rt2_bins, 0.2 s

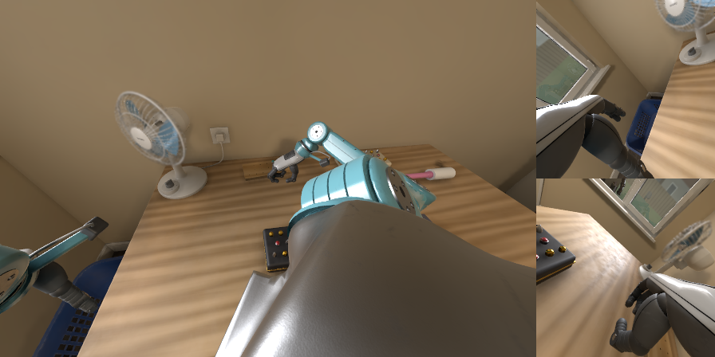R 263 -557 97, 5 4 -100, 89 45 6, 13, tips 17 27 106, 18 67 108, 6 44 74. L 471 -43 225, 0 0 -100, -100 0 0, 96, tips 15 12 123, 21 -106 124, 4 -106 125. Base. Head -68 42. Camera 123 -78 562, 28 -69 -67, -93 -38 0

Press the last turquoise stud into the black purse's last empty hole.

0 142 98 129 128 128 100 220 128 128 128 128 128 128 128 128 128 128 128 128 128 128 128 0 128 128 128 128 128 128 128 128 128 128 128 128 128 128
